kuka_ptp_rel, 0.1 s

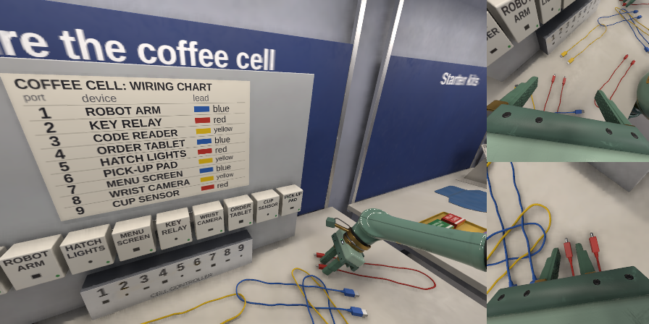R joints 46 81 -55 89 127 -63 -44, 468 -462 17, 29 40 -87, 81 -59 0, 30. L joints 102 91 -86 121 137 -74 -17, 425 316 215, 29 -57 -77, -89 -45 0, 110. Torso joints 284. Base. Head -24 20. Camera 174 -37 540, 86 -38 -34, -40 -92 0

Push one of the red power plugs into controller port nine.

R: GRIP(0.4)
